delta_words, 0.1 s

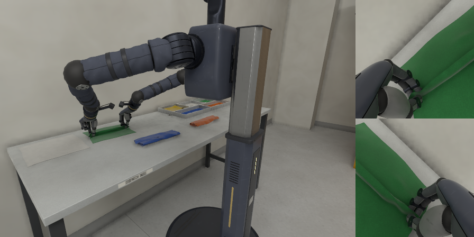R -321 396 1151, -2 100 2, -80 -3 59, 0, tips 17 43 122, 23 57 124, 6 57 124, -10 43 56, -22 42 51. L -464 395 1014, -3 100 2, 61 3 -79, 0, tips 16 -44 121, 23 -57 125, 6 -55 124, -10 -43 56, -22 -42 51. Base. Camera 1211, 0 29 96, 100 0 0

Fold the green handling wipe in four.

R left 1 up 10t500508497i500495498m499494497r500500500l501499501 L right 1 up 10 away 1t500492497i499507498m500504498r500500500l501500500 B500500500
